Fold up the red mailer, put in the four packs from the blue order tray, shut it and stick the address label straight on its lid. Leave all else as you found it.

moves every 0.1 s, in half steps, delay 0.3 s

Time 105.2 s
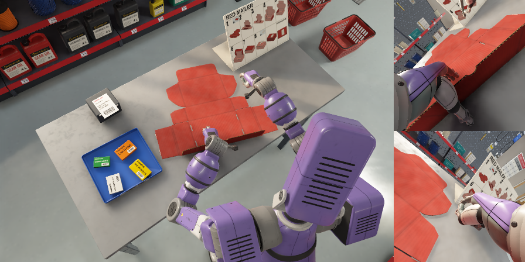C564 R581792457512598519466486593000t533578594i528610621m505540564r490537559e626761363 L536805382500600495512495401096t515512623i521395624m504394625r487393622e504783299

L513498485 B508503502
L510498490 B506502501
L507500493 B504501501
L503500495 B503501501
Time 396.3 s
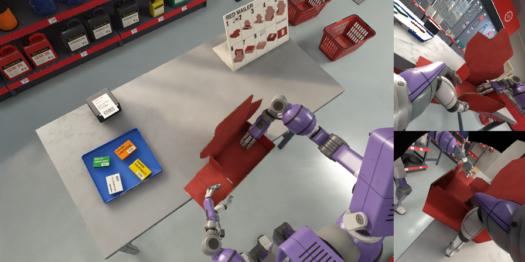C564 R587807390497600498429496430096t515488623i521604625m504607625r488607622e660768365 L548800323569518570571500430052t515486624i521419626m504419625r488419622e585791221

Rm498500502 L496502509
L495502513500500498500
L494502511
L494500511
L492500510
L490500510
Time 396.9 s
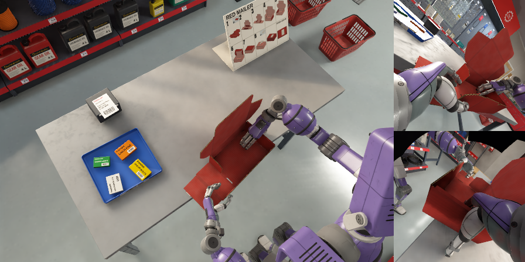C564 R587807390497600498429496430096t515488623i521604625m504606625r488607622e660768365 L548800325569517570571500430052t515486624i521419626m504419625r488419622e584791222

L490502510
L490502510
Rm498501501 L490500510500498500500
L490500510t499499500
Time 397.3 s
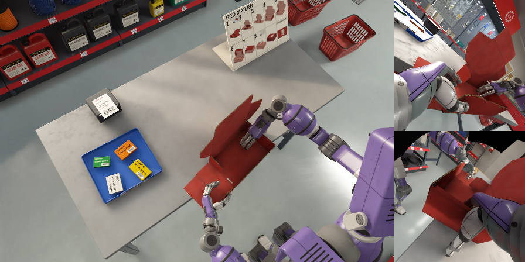C564 R587807390497600498429496430096t515488623i521604625m504606625r488607622e660768365 L547800327569517570571500430053t515487624i521419626m504419625r488419622e582791223

L490502512
L492502512
L492502512t499498500
L492502512t499497500
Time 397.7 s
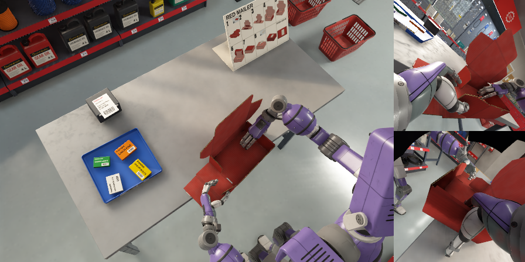C564 R587807390497600498429496430096t515488623i521604625m504606625r488607622e660768365 L545800328569517570572500430054t515488624i521419626m504419625r488419622e581792225

L492500512
L494500511
L495502513t500496500
L495502513t500496500
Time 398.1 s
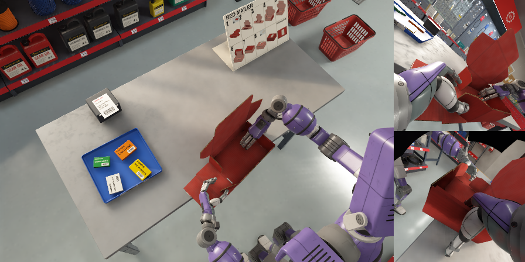C564 R587807390497600498429496430096t515488623i521604625m504606625r488607622e660768365 L544800331569517570572500430054t515489624i521419626m504419625r488419622e579792227

L495502513
L495502513
L496502513
L496502513t500497500
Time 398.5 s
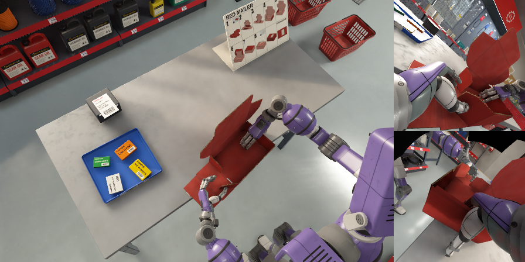C564 R587807390497600498429496430096t515488623i521604625m504607625r488607622e660768365 L543800333569517570571500430053t515487624i521419626m504419625r488419622e578792229

L497502515
L497502515
L498502513
L498502513
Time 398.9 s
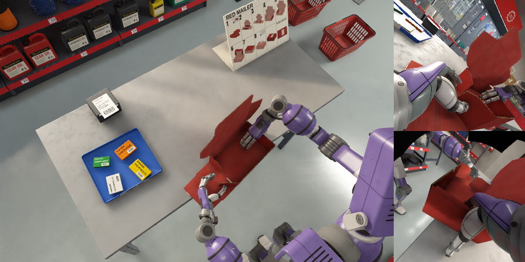C564 R587807390497600498429496430096t515488623i521604625m504607625r488607622e660768365 L542800335569517570571500430053t515487625i521419626m504419625r488419622e577793231

L501502514
L501500514
L501500514
L501502514
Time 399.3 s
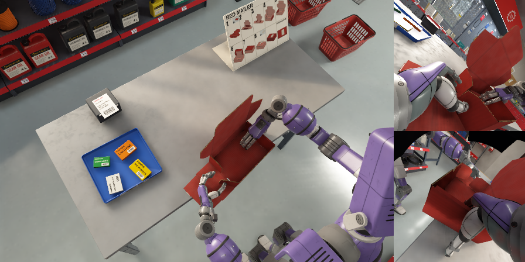C564 R587807390497600498429496430096t515488623i521604625m504606625r488607622e660768365 L542800338569517570571500430052t515486625i521419626m504419625r488419622e576793233

L503502514t501498500
Rm498501500 L502502512
L502502512t501499499
L505502513
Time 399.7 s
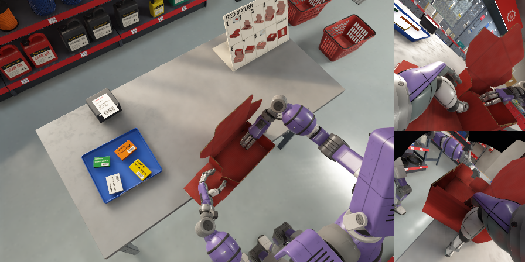C564 R587807390497600498429496430096t515488623i521604625m504606625r488607622e660768365 L543800340569517570571500430052t515486625i521419626m504419625r488419622e576793234

L505500513
Rm498500502 L507500513
L506502511t501500500
R500520498 L506502511
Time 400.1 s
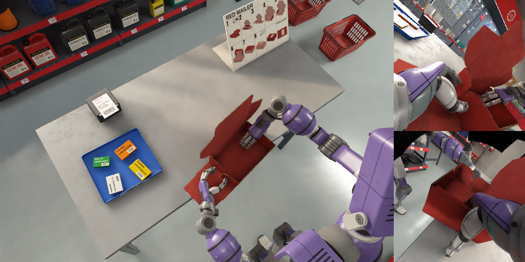C564 R587807390497600498429497430096t515488623i521604625m504607624r488607622e660768365 L543800343569517570571500430052t515486624i521419626m504419625r488419622e576793236

L505502513t500500501
L507502513t500500501
L506502511t500500501
L508502509i499500499
